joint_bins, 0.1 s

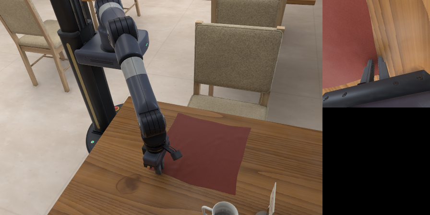R joints 52 86 24 0 69 -51, 471 -527 753, 1 -1 -100, -2 -100 1, 13. Torso joints 515. Camera 730 -999 1528, -32 67 -67, 93 35 -9

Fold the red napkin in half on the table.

128 127 130 128 127 128 0 128
